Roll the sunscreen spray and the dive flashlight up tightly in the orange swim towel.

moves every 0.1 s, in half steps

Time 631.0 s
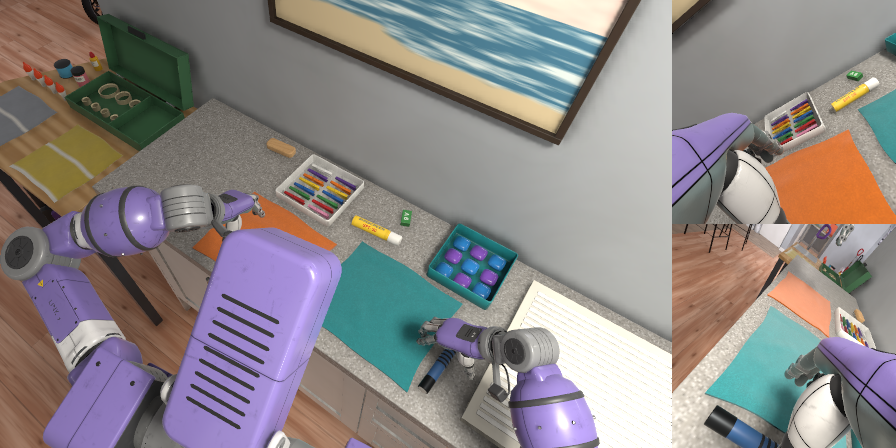C554 R557728333500600500423500564096t515488623i521606624m504606625r487607622e584696249 L451697389500600500457500410096t515512623i521394624m504394625r487393622e369672358

Rt500504501i500496501m500496500r500496500 L537514518t500496501i500504501m500504500r500505500
Rt500510501i500490501m500490500r500490500 L574530536500502500500t500490501i500510501m500510500r500510500
Rt500511501i500488501m500488500r500488500 L595540545t500489501i500512501m500512500r500512500
Rt500513500i500488500m500488500r500488500 L595540547500502500500t500487500i500512500m500512500r500512500
Rt500512500i500489500m500488500r500488500 L593538546502502499500t500489500i500510500m500511500r500511500
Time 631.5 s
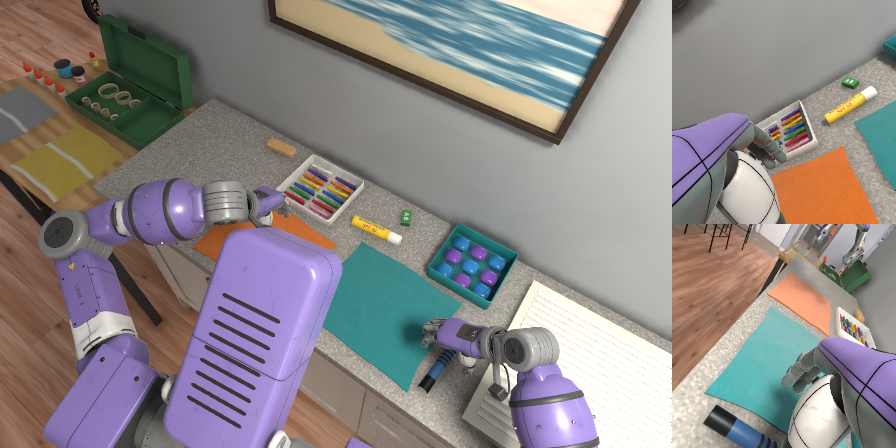C554 R557728333500600500423500564078t515500624i521593626m504594625r488594622e584696249 L467704397500600499456499410078t515500624i521407626m504406625r488406622e383673368

Rt500504500i500498500m500499500r500494500 L595538545502502499500t500489501i500505501m500503500r500506500e586506540
Rt501519500i500490500m500494500r500494500 L595538545502502499500t500498500i500501500m500501500r500501500e586506533
Rt500503500i500497500 L595538545502502499500t500495500i500501500m500501500r500502500e588508528
Rt500511500i500494500m500495500 L593538546502502499500t501482498i500510499m500507499
Rt499495500i500501500m500498500 L595538545501504497500t500501500i500500499m500502500r500502500
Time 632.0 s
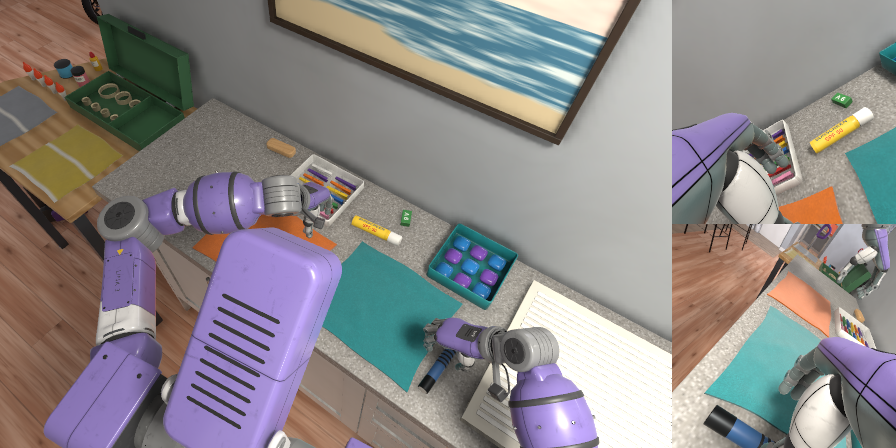C554 R557728333500600500423500564055t516514625i521583626m504585625r488585622e584696249 L491713409500600500454500411058t515487625i521415626m504413625r488413622e405675376

Rm500499500 L595540545i500499500m500501500
L593538546502502499500
L593536546
L595536545502502499500e604512492
L593538546e605512483
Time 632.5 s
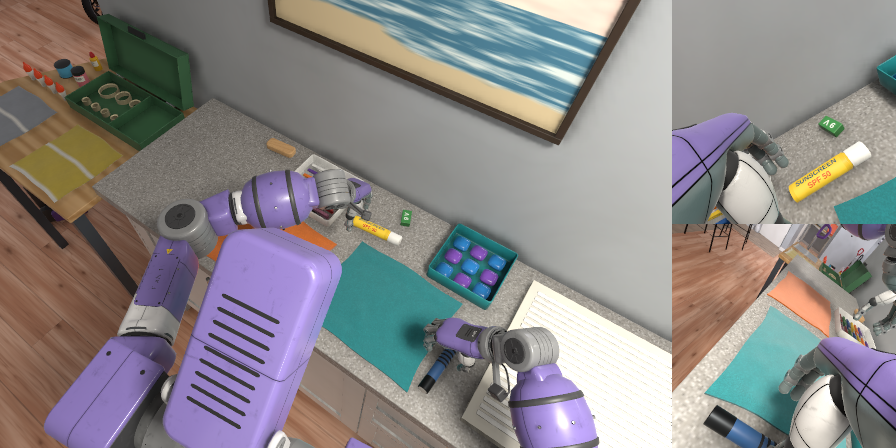C554 R557728333500600500423500564058t515510625i521583626m504584625r488585622e584696249 L515723420499600499452499412063t515492625i521414626m504414625r488414622e431680378

L588536543502502499500e606512474
L556524528
hold
L501500502
L498500501
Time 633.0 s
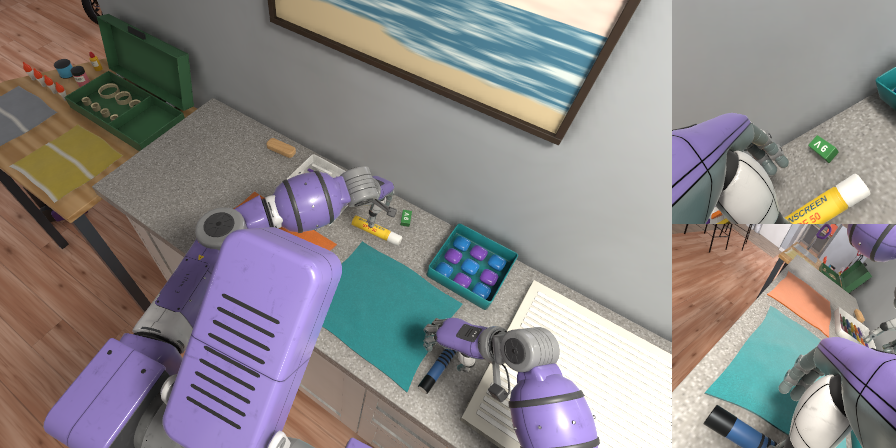C554 R557728333500600500423500564059t515510625i521583626m504584625r488585622e584696249 L527728426499600500451499413063t515492625i521414626m504414625r488414622e446682374

hold
hold
R503538501t500504500i500495500m500495500r500495500 L503538501t500496500i500504500m500505500r500505500
R503574503498498501500 L503576503
R503590503t500504500m500495500r500495500 L503596503i500504500m500505500r500505500
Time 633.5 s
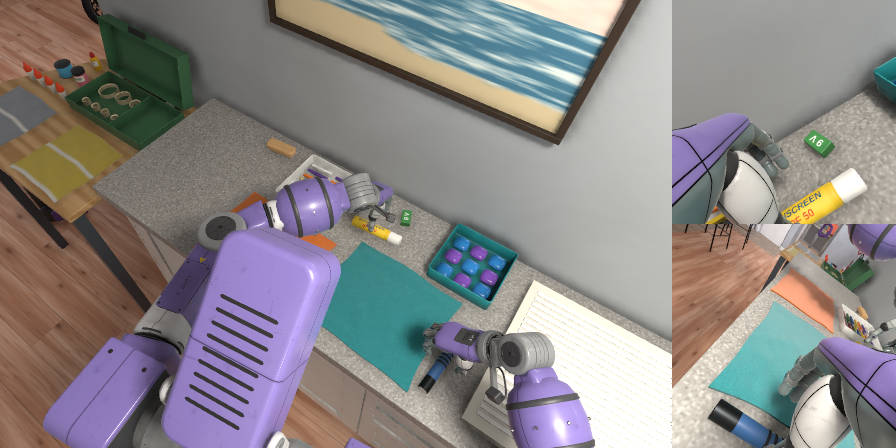C554 R557735333500600500423500564052t515513625i521580626m504581625r488581622e583698248 L527735426500600500451500413057t515490625i521417626m504417625r488417622e446686374

R501582502t500504500i500495500m500495500r500495500 L501584502t500496500i500504500m500503500r500503500
R499562498t500504500m500495500r500495500 L499564498i500502500m500501500
R499538498t500504500r500497500 L499540498t501484498i500509499m500505499
R500518500t501508498i500495499m500497499 L500518500t500500499i500501500m500501500
Rt500501500i500499500m500499500 Lt499502500
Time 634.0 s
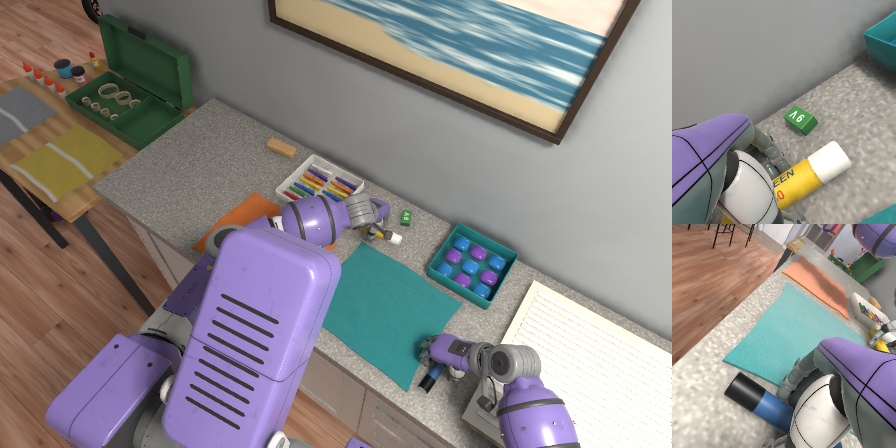C554 R557749334500600499423500563040t515519624i521574625m504575625r488576622e582702248 L527749426500600500451500413040t516479624i521424625m504422625r488420622e447693372

Rm500501500
R500500500i500502500m500501500 L500500500
Rt500499500
R500506500 L500506500
R500510500 L500510500
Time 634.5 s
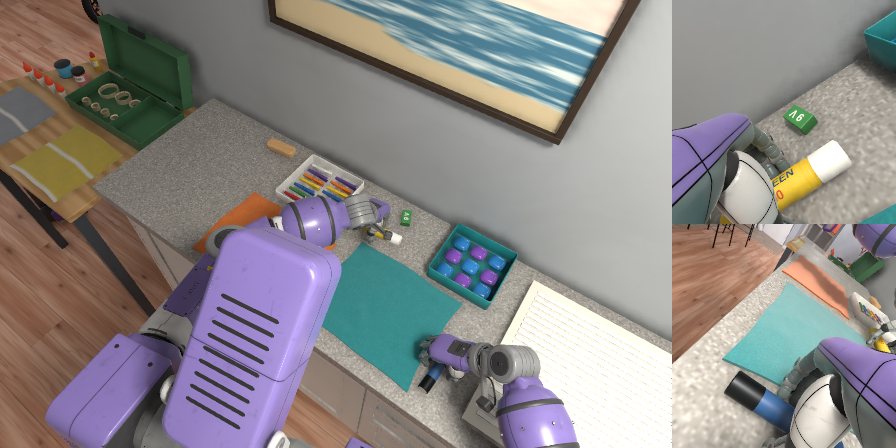C554 R557750334500600500423500563041t515518624i521574625m504575625r488576622e582702248 L527750426500600500451500413050t515486624i521421626m504421625r488420622e447693372

hold
R500508500500500500500t500501500
hold
L500508500i500499500
Rt500503500i500498500m500498500r500497500 L500506500t500497500i500503500m500503500r500503500
R500500500t500509500i500493500m500492500r500491500 L500498500t500491500i500509500m500508500r500508500
R502494499t500512500i500489500m500489500r500488500 L500490500t500488500i500512500m500512500r500512500
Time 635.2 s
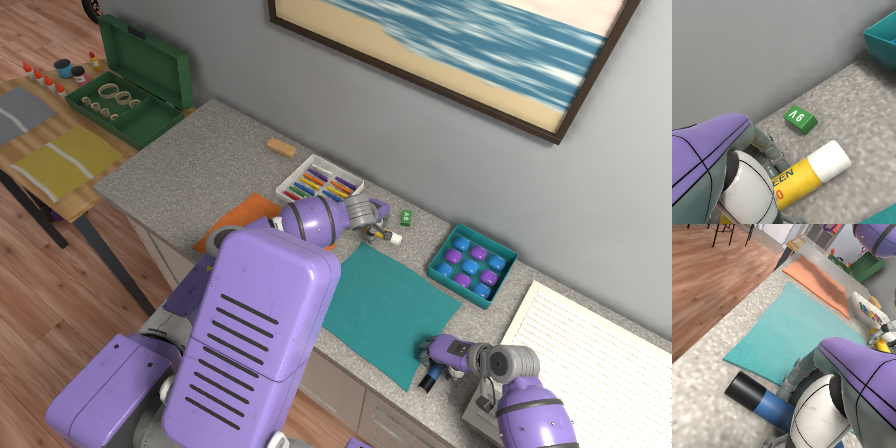C554 R557750334500600500423500563033t515522624i521571625m504570625r488570622e582702248 L527749426500600500451500413040t515481625i521426626m504426625r488425622e447694372

Rt500512500i500489500m500489500r500488500 L500490500t500488500i500513500m500512500r500512500
R500494500t500501500i500499500m500499500r500496500 Lt500489500i500511500m500511500r500512500
Rt500505498i500499499m500501499r500499499 Lt500501500i500502500m500501500r500505500
Rt501510497i500498499m500501499 Lt501495498i500502499r500501500
R500500500i500496499m500499499r500499500 Lt501489497i500503498m500500499r500502499
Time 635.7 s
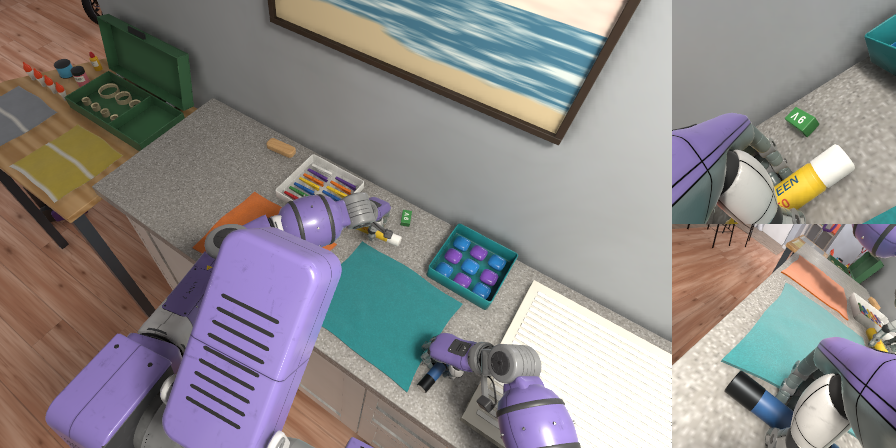C554 R557749334500600500423500563023t515528624i521567625m504566625r487564621e582702248 L527748426500600500451500413028t515476625i521434626m504433626r487435622e447693372

Ri500494499m500497500r500499500 Lt500487497i500505498m500502499r500501499
Rt500508498 Li500507498m500504498
Rr500498499 Lm500504499
R500498500 L500492500500502500500m500503499r500501500
R500484500 L500462500500508500500e492476507
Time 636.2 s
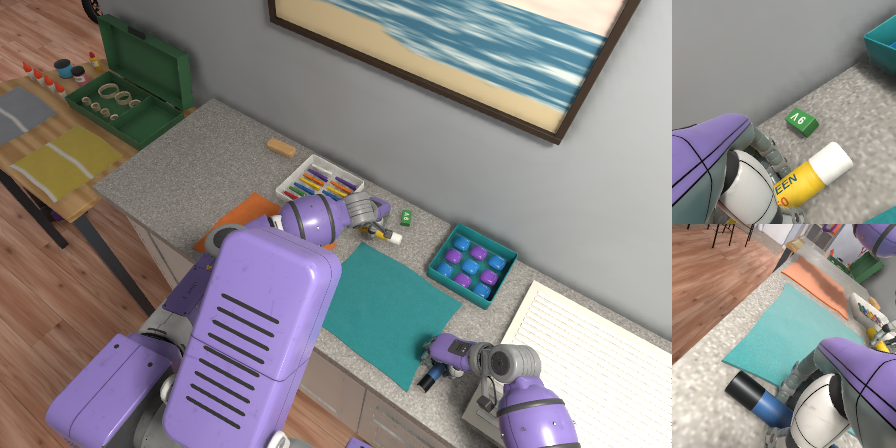C554 R557749334500600500423500563023t516528624i521566625m504565625r487564621e582702248 L527747426500600500450500413026t515475624i521434625m504434625r487435622e447693372

R500468500500498500500 L500428500500516500500e485458510
R500460500 L495408493500520500500
R500460500500498500500 L489414487499524498500
R500460500500498500500 L485440482500530500500
R498458501500496500500 L479464478500536500500
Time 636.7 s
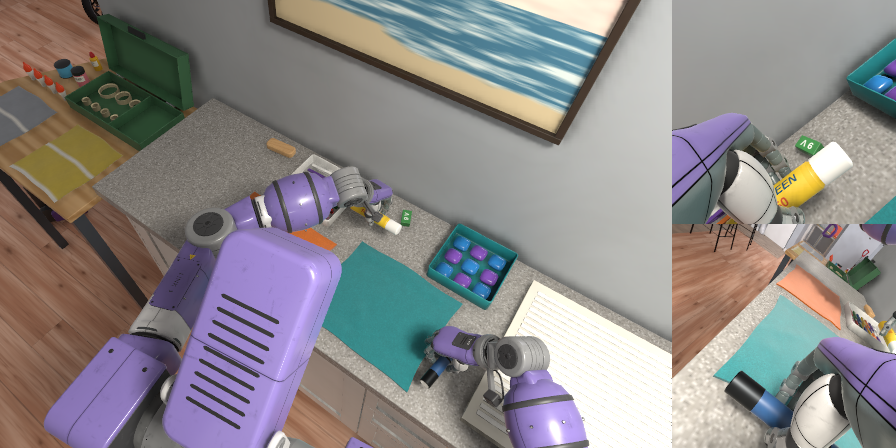C554 R557739334500600500422500562023t516528624i521566625m504565625r487564621e583699249 L525729424500600501435501424026t515475624i521434625m504434625r487435622e440684376

R498460501 L477488473498538501500
R495460504500498500500 L472496468498538501500
R490462508500498500500 L469500465498540501500
R482466514500496500500 L467500464500540500500
R474476521 L467502464499540498500e453506505
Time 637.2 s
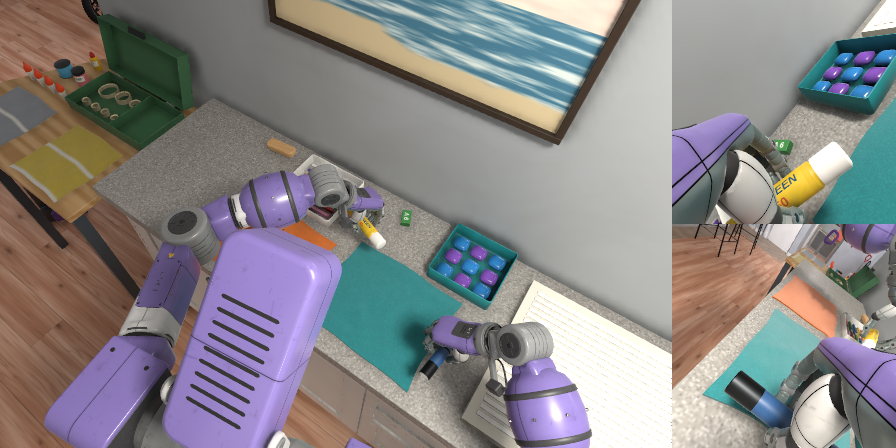C554 R554729336500600500420500560023t516528624i521566625m504565625r487564621e583699252 L518728415500600501411500453026t515475624i521434625m504434625r487435622e428686378

R467484526 L468504463497540499500
R464492529 L468502463498540501500
R462498530 L468502463498540501500t498489498r501502499
R462500530t499508498r500499500 L468502463498540501500
R462502530 L468504463498538501500
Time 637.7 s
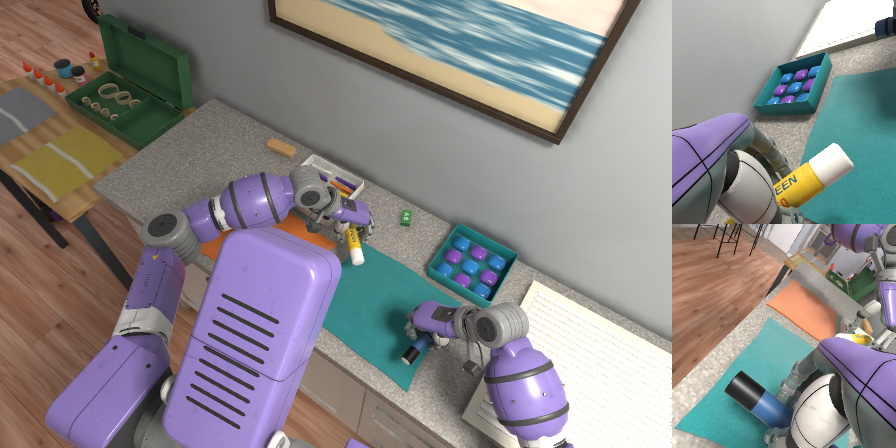C554 R545728343500600500420500560023t515528624i521566625m504565625r487564622e583702262 L510728405500600500401500487026t514476625i521434625m504434625r488435622e418688378

R462500530 L468502461500540500500
R462500530 L467502464500540500500
R462500530 L468502463498538501500
R462502530 L468502463498538501500e482502498
R462502530m500497498 L468504463498540501500
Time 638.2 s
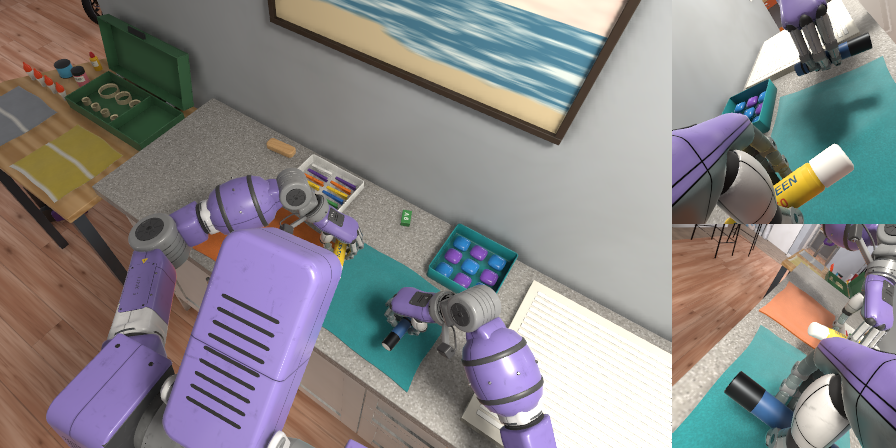C554 R535728351500600500420500560023t515528624i521566625m504565625r487564622e580706273 L501729396500600500402500522026t514476625i521434625m504434625r488434622e411690377

R464502529 L469502465500540500500
R462500530 L468502461498540501500t501489497r500501500
R462500530 L468502463498538501500
R462500530 L468502463499538503500
R465500526 L470502467501536502500
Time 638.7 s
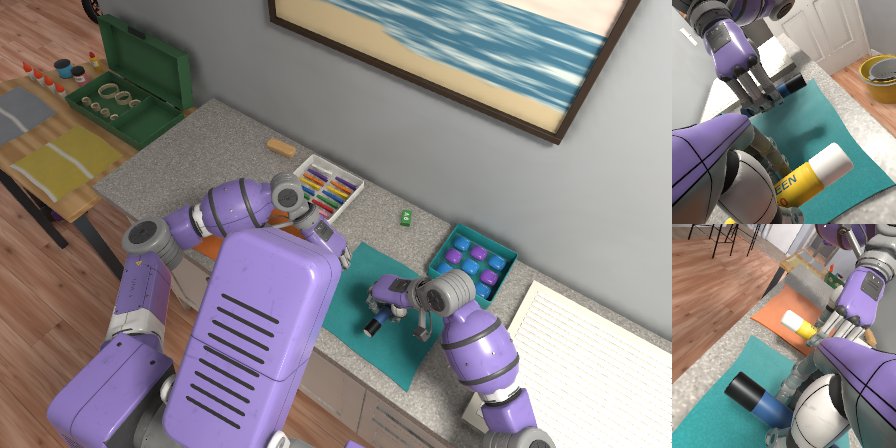C554 R526728358500600500420500560023t515528624i521566625m504565624r487564622e576708284 L493729386500600500416500554026t515475624i521434625m504434625r488434622e407692376

R477500518 L481500478500524500500
hold
hold
hold
L500500500 B500501500
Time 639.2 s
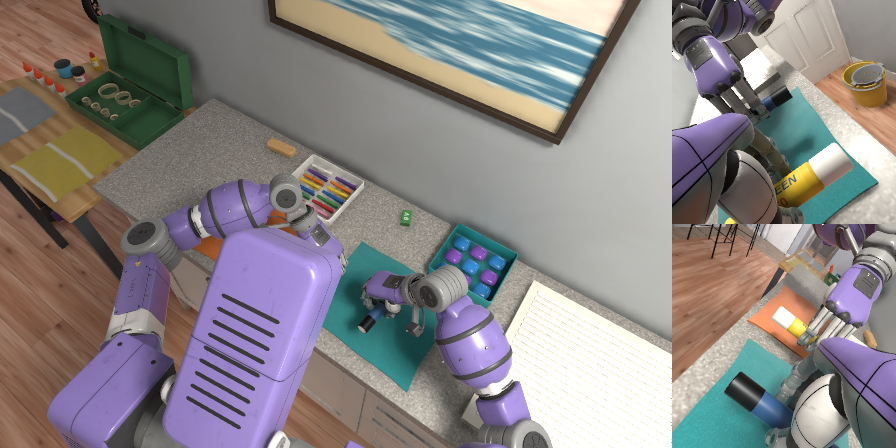C554 R524729360500600500420500560023t515528624i521566625m504565624r487564622e575708287 L492729384500600500420500560026t515475624i521434625m504434625r488434622e407693376

B501505500
B502510500
B503515500
B504519500
R498500501 B505523500
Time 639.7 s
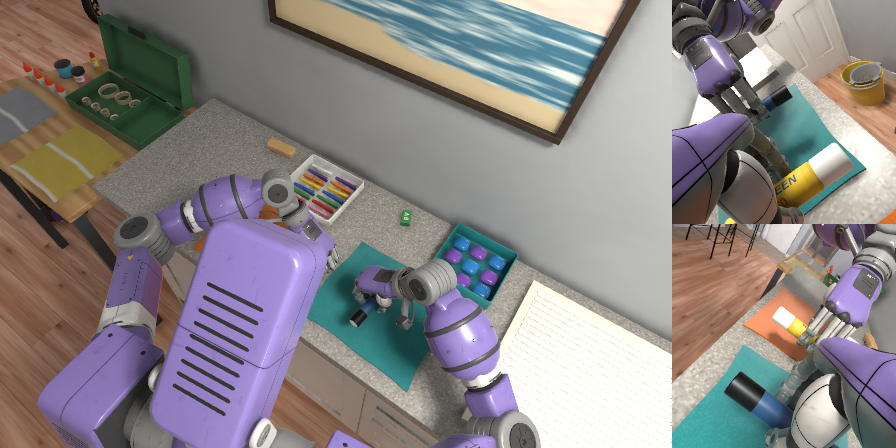C554 R518729364500600500420500560023t515528624i521566625m504565624r487564622e570708290 L486729388500600500420500560026t515475624i521434625m504434625r488434622e402693379

B506527500
B507531500
B507534501
L498500501500502500500 B508537501
B508539500
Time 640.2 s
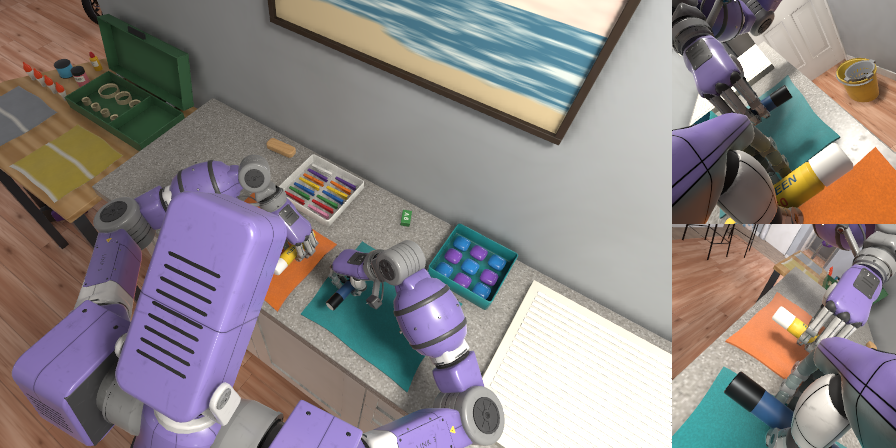C554 R505729374500600500420500560023t515528624i521566625m504565624r487564622e558708300 L473729399500600500420500560026t515475624i521434625m504434625r488434622e389693389

B508540500
B508540500
B509540501
B509539500
B508537500
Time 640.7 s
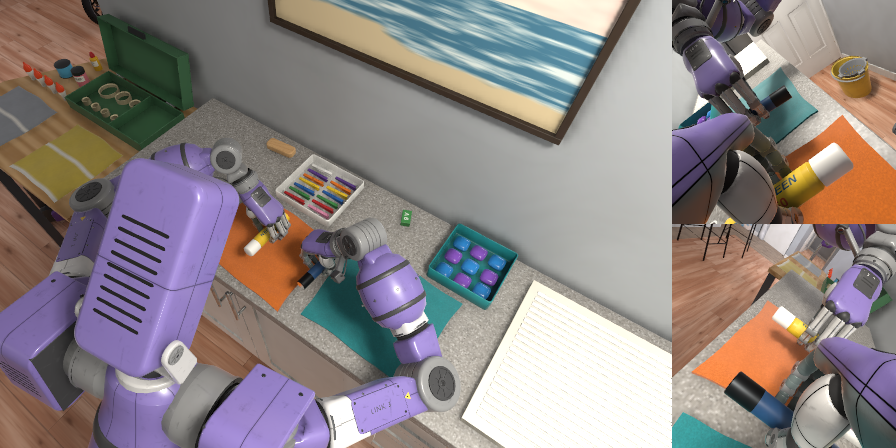C554 R488729387500600500420500560023t515528624i521566625m504565624r487564622e541708313 L456730412500600500420500560026t515475624i521434625m504434625r488434622e373693402

B507534500
B506531500
Li499505499m500502500r500502499 B506529500
B506526500
B505522501
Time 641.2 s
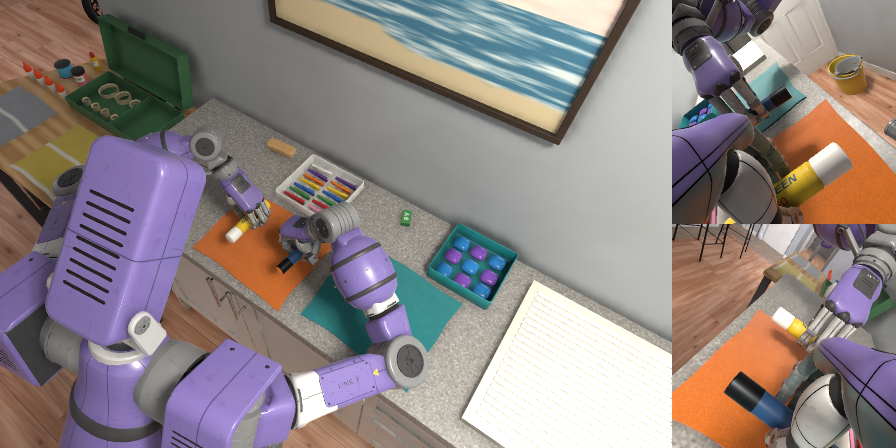C554 R476729397500600500420500560023t515528624i521566625m504565624r487564622e528708323 L444730421500600500420500560026t515475624i520434626m504433626r488434621e360693412

B504517500
B502511500
B501506500
hold
hold
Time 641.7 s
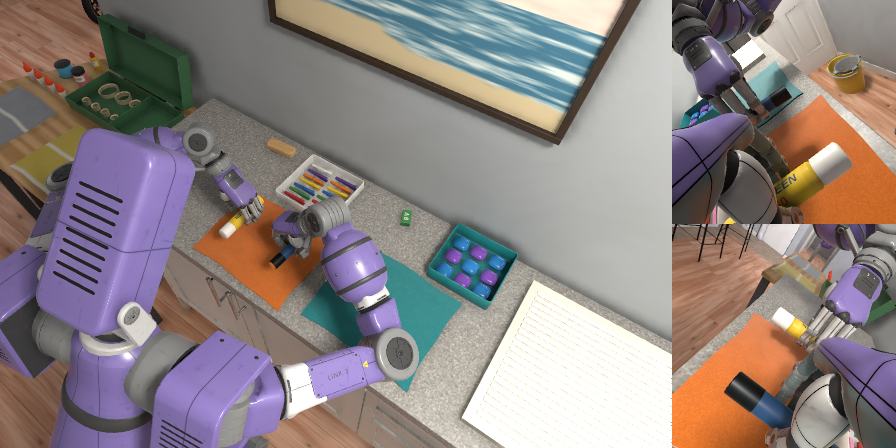C554 R472729399500600500420500559023t515528624i521566625m504565624r487564622e524708326 L440730423500600500420500560026t515475624i520434626m504433626r488434621e355693415

hold
hold
hold
R495504504 L499534503
R492510507 L499566503
R490514508500498500500 L499580503
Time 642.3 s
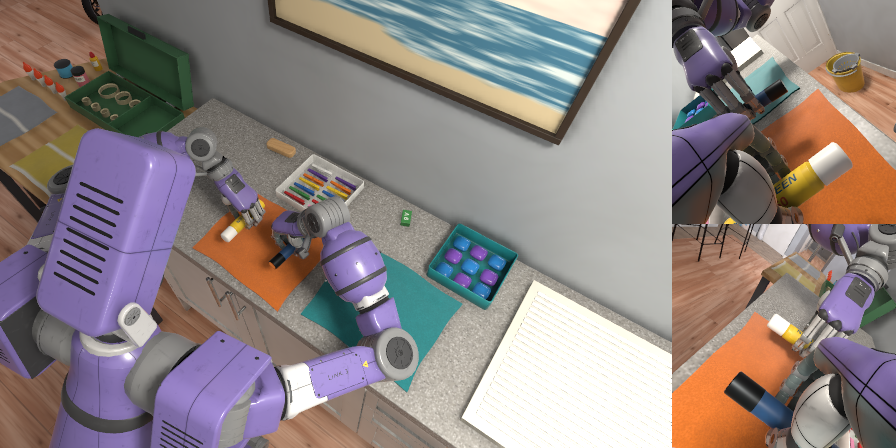C554 R472730400500600500420500560023t515528624i521566625m504565624r487564622e523709327 L440736424500600500420500560026t515475624i520434626m504433626r488434621e355696414

R490514508i499494498r501498499 L501564502
R490514508500498500500 L500546500
R490514508 L500528500
R494508507m500498500r500499500 L500514500
hold
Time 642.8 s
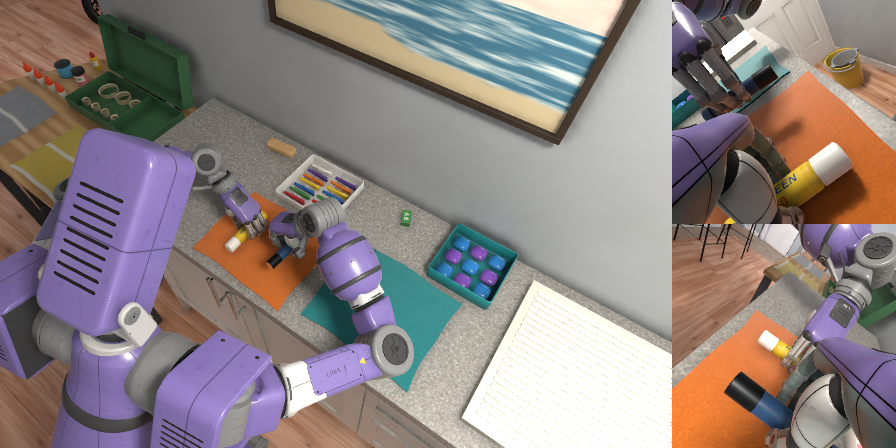C554 R470733402500600500419500558023t515528624i520566625m504565624r488563621e522711329 L440747424500600500420500560026t515475624i520434626m504433626r488434621e355701413

Li500507499m501503499r500501500
hold
R498500501 Lt500492499i500505499
R490504506 Lt500497500i500501500m499501500r500501500
R482510514 Lt500501500i500499500m499499500r500500499
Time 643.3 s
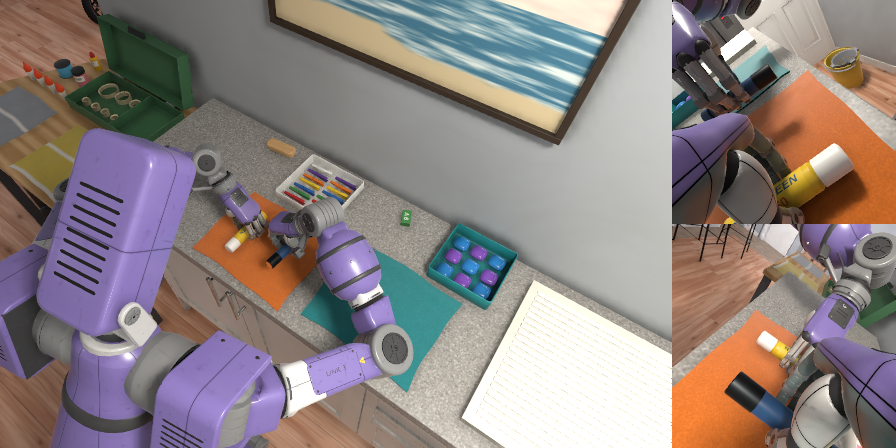C554 R469733402500600500419500559023t515528624i520566625m504565625r488564622e521711329 L440747424500600500420500560027t515476625i520434626m504434626r488434622e355701413

R477512518 Li500498500m499498500r500499500
R475512518 L500494500t500501500i500498500m500498500r500497500
R475512518 L500472500t500502500i500497500m500497500r500497500
R475514518 L496450500t500504500i500496500m500496500r500496500e494472507
R477512518 L474450499499498498500t500503500i500496500m500495500r500495500
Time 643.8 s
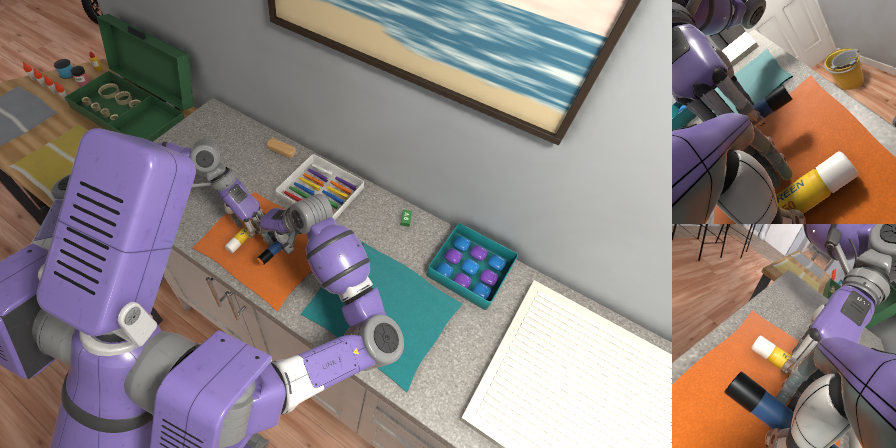C554 R463737407500600500419500559023t515528624i520566625m504565625r488564622e517713335 L440742424500600500420500560034t515478624i521429626m504430626r488431621e355699414

R473512519 L445464498t500501500m500497500
R462514530 L421482496497500497500i500499499
R450520537 L409496497
R455528533 L412518504497500497500
R468534523 L425532510
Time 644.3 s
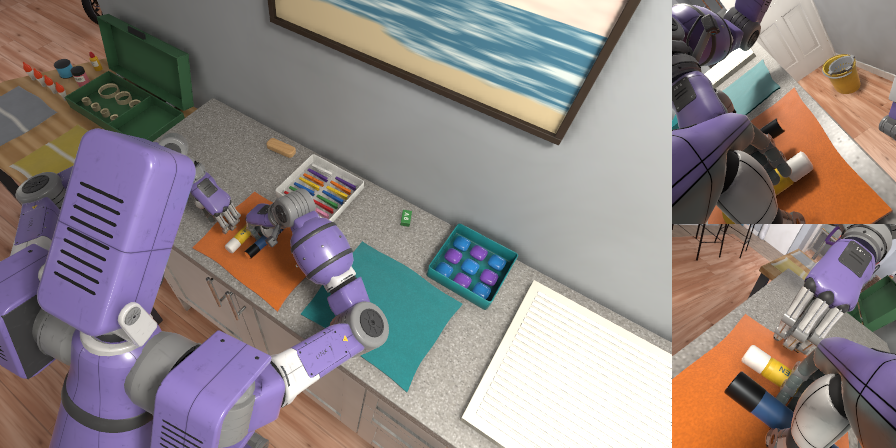C554 R453741414500600500419500558023t515528624i520566625m504565625r488564622e510715342 L421738423503600499420503559037t515480624i521427625m504427626r488427622e338697409

R485536510 L458526508
R497528503 L486510503
R500516500 L500502500
hold
R500500500
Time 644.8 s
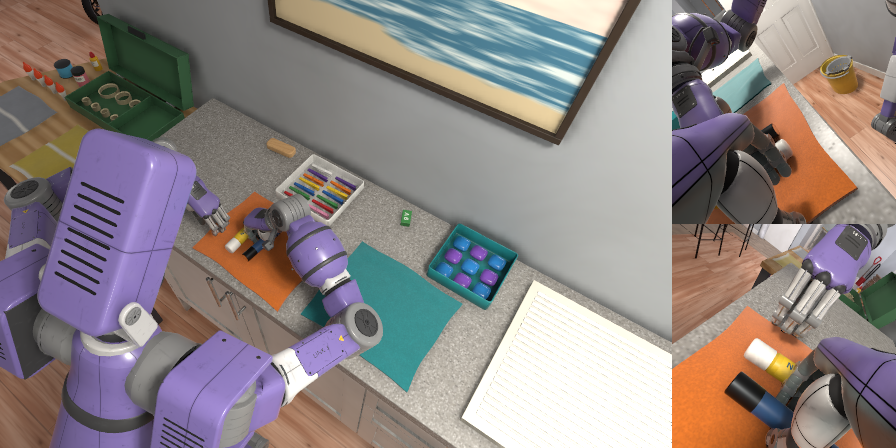C554 R451747416500600500419500559023t515528624i520566625m504565625r488564622e508718343 L416742424503600498420503559037t515480624i521427625m504427626r488427622e334697407

hold
Rt500506499i500496499r500499500 L500502500
Rt500502500i500499500m500499500 L500512500
Rt500499500i500501500m500501500r500501500 L500524500
R500500500t500499500i500502500m500502500r500502500 L500524500e502502499
R500496500t500499500i500502500m500503500r500503500 L500518500
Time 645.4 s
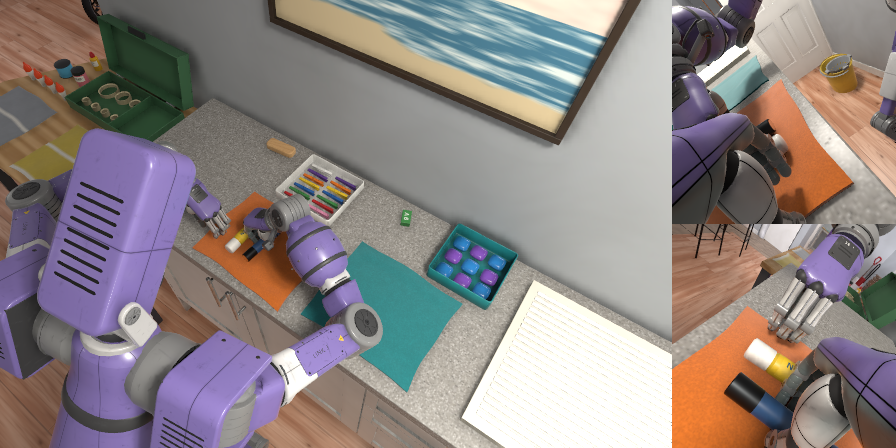C554 R451747416500600500419500558026t515526624i520567625m504566625r488565622e508718342 L416745424503600498420503559037t515480624i521427625m504427626r488427622e334698406

R500470500t500498500i500502500m500503500r500503500 L500512500
R500446504t500496500i500504500m500505500r500506500 L500514500
R496442534499500498500t500496500m500505500r500507500 L500512500
R491458566i500503500 L500514500
R486476591497502497500 L500512500
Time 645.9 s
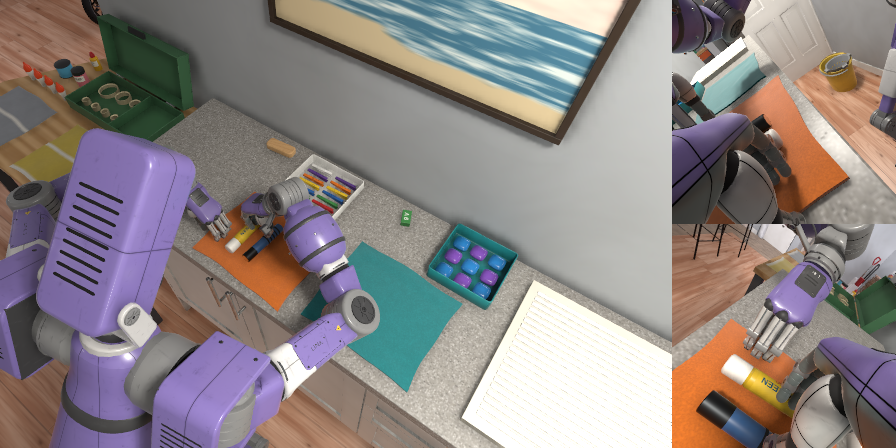C554 R450737422501600500419501559035t514522624i520571625m504572625r488573622e506712350 L416748424503600498420503559037t515480624i521427625m504427626r488427622e334699406

R476488597497502497500i501501500 L500512500
R453498589499502496500 L500508500
R432508574t501499500
R429526560
R441542547 Li501500501
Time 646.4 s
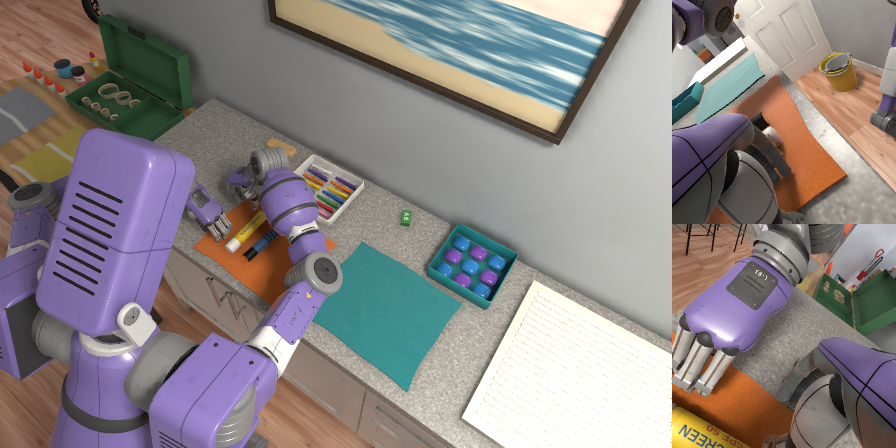C554 R438738442503600497420504559036t515521624i521572625m504573625r488573622e486705366 L416749424503600498420504560037t515480624i521427625m504427625r488427622e334700406

R464550529 Lm501500500
R482552514
R495544504
R500534500 Li500499500
R500520500 Lm499500500
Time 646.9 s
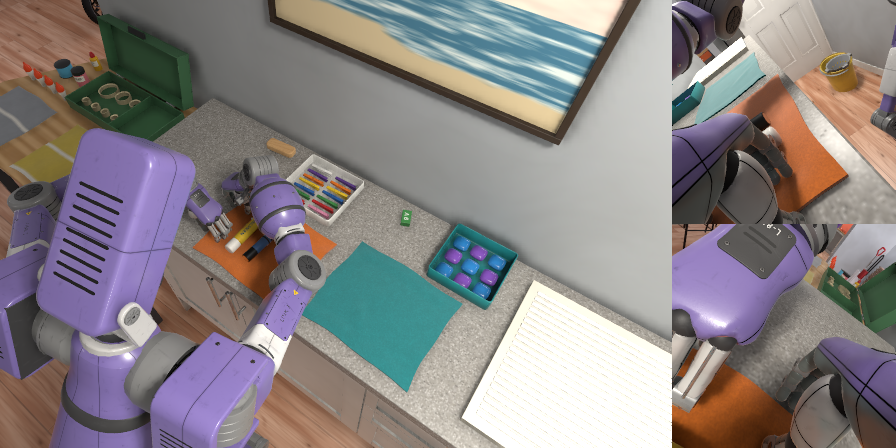C554 R433749446503600498420504559037t515521624i521572625m504573625r488573622e479708367 L416749424503600498420504559037t515480624i521428626m505427625r488427622e334700406

hold
Li500499500
hold
Rt500502500i500499500m500498500r500497500 Lt500497500i500503500m500503500r500503500
R502506499t500505500i500496500m500496500r500495500 L502506499t500495500i500505500m500505500r500505500
R504506499m500496500r500494500 L503506497i500505500
R506506498i500496500m500496500r500494500 L505506496t500495500i500506500m500505500r500505500
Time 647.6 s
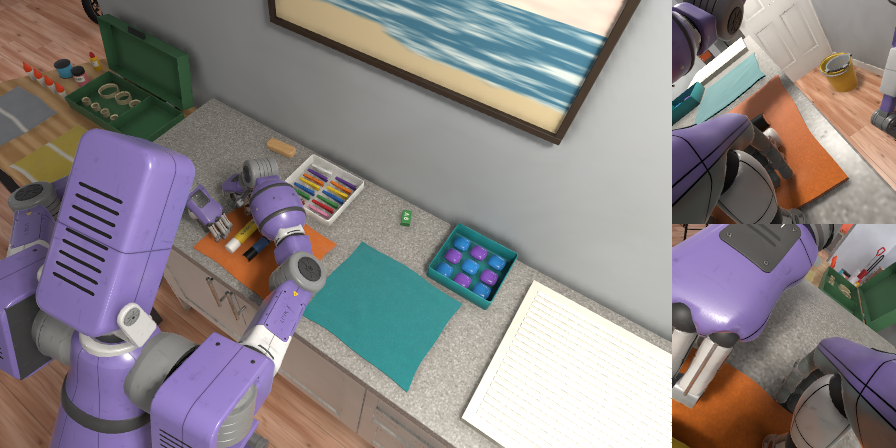C554 R433749446503600498420504560032t515522624i521569625m504570625r488569622e480708367 L417749424503600498420504559030t515476624i521431625m504430625r488431622e334700406

R506506498t500505500i500496500m500496500r500494500e512500498 L503506497t500495500i500505500m500505500r500505500
R506506498m500496500r500494500 L505506496i500505500m500505500r500505500
R506506498t500504500i500496500m500496500r500494500 L505506496t500495500i500506500m500505500r500505500
R506506498t500505500i500496500m500496500r500494500 L505506496t500495500i500505500m500505500r500505500
R505506496m500496500r500494500 L503506497t500495500i500505500m500504500r500505500
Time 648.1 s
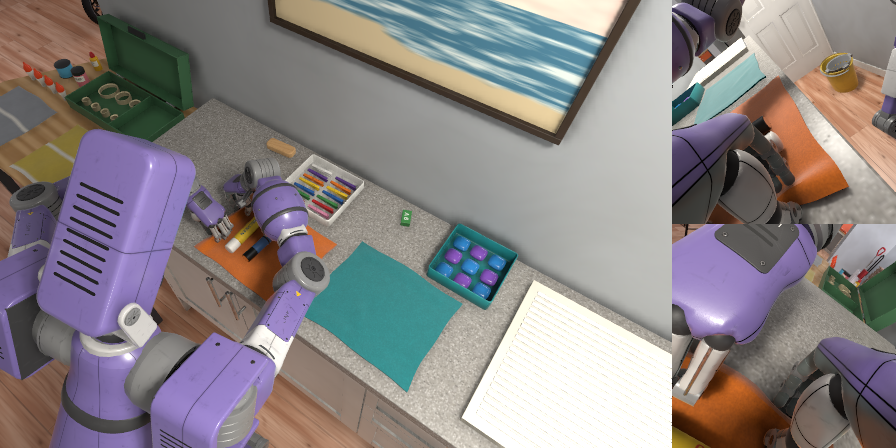C554 R434749445503600498420504559021t516527624i521564625m504564625r488560622e482708366 L418749422503600498420504559016t515470625i521439625m504438625r488439622e335700406

R505506496t499505500i500496500m500495500r500494500 L503508497t500495500i500505500m500504500r500505500
Rt499505500i500496500m500495500r500494500 L505508496t500494500i500505500m500504500r500505500
R506508498t500505500i500496500m500495500r500494500 L505508496t500493499i500505500m500504500r500505500
R506508498t500506500i500496500m500495500r500494499 L505508496t501492499i500505500m500504500r500505500
R506508498t500506499i500496500m500495500r500494499 L505508496t501497499i500501500m500504500r500505500
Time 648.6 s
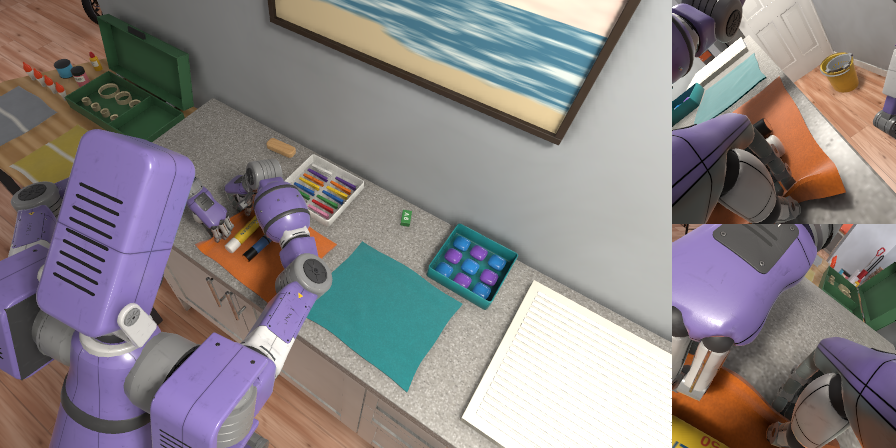C554 R435749444503600498420504559009t515533625i521558625m504556625r488551622e483709366 L420749421503600498420504559005t514466625i521446625m504444625r488446622e336701407

R506508498t500506500i500496500m500495500 L505508496i500499500m500504500r500505500
R504508499t500506500i500496500m500495500 Lm500504500r500505500
Rt500501500i500495500m500494500 Lm500504500r500504500
Ri500494500m500493499 Lm500504500
Ri500493499m500497499 Lt501496499i500499500m501500500r500500499
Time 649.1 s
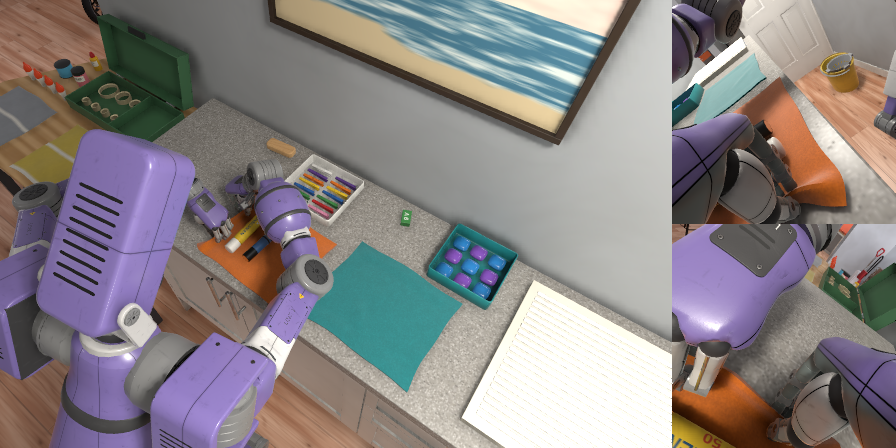C554 R435749444503600499420503559004t515534625i522554626m503551627r488547621e483709365 L420749421503600498420504559004t514467625i521447625m504449625r487452622e336701407

Ri499493498 Lt502480494i500507497m501504498
Rt501521494i498490496m501493497 Lt505466485i499516493m501508495
Rt504535485i498483491m502488494 Lt507458477i499522489m500512494
Rt506546476i498476487m502484492
Rm501484491 Lr500501500
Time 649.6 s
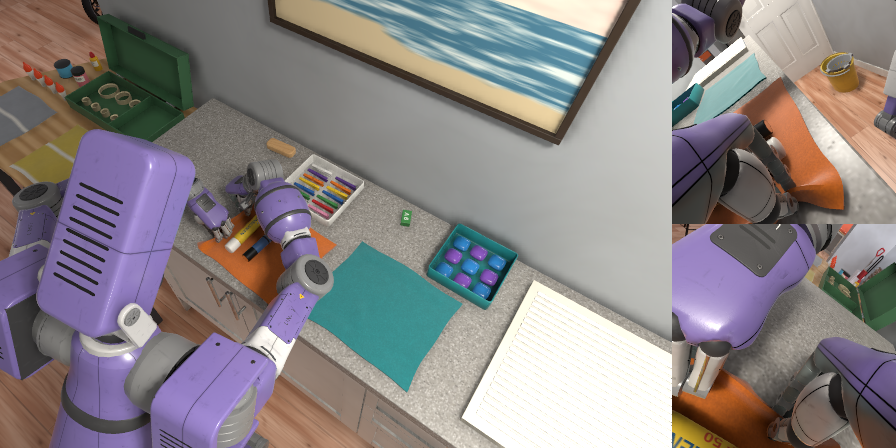C554 R436749444503600498420503559001t515535625i519552626m507551627r488547621e483709365 L421749421503600498420504559000t514463624i520448624m501449624r487452621e336701407

Lt507459477i500522489
hold
Lm504512494
R504504500 L500502500
R507484497i498474487 L503482497i499523489
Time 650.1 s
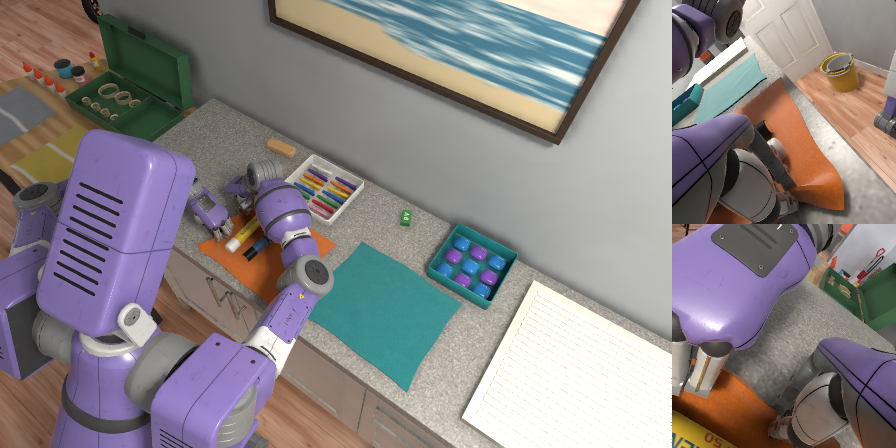C554 R436749444503600498420503559001t514536625i520552626m502551627r488547621e484709365 L421749421503600498420504559000t514463624i520448625m501450625r487452621e336701407

R514460492498502501500 L512458491498502501500
R527442481t506544476 L527440481t507459477i499523488e516476513
R542444469 L541444467500502500500t507458477i498523488e523480515
R555464459m503483491 L554466457e532490516
R564484454 L563486452e543500516
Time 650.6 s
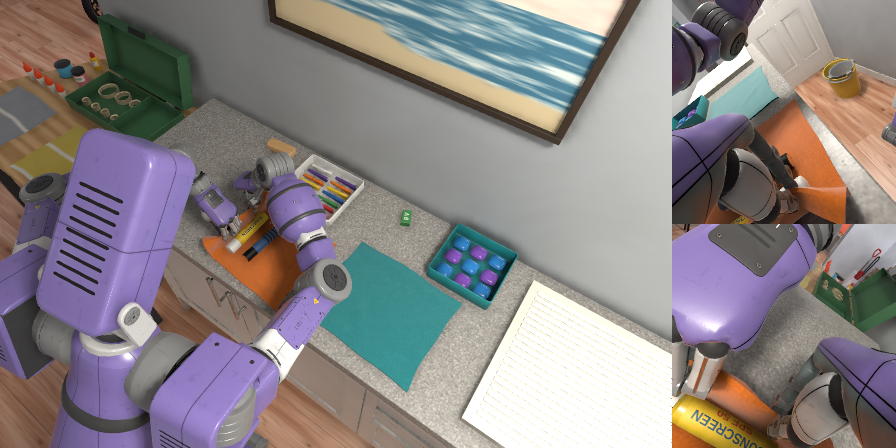C554 R445738437503600498420503560000t516536625i521551626m503552627r488547621e493707362 L430738414503600498420503561000t515462624i521448625m502450625r487452621e341697410

R565498451t506544475 L564498449
R562502455 L561502453
R553508460 L552508458
R543512468 L543512466
R525510482 L524510480
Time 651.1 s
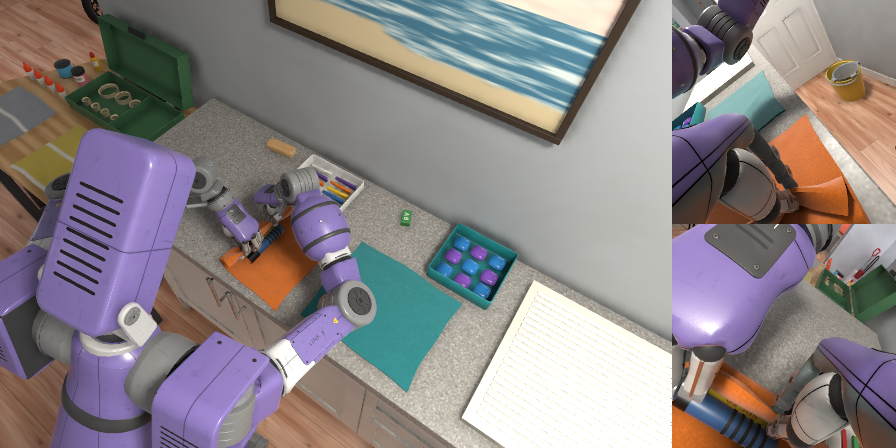C554 R458739427503600498420503560001t516536625i521551626m505552627r488547621e505710351 L444739403503600498421503561000t515462624i521448625m502450625r487452621e352699413

hold
hold
R500502500
hold
hold
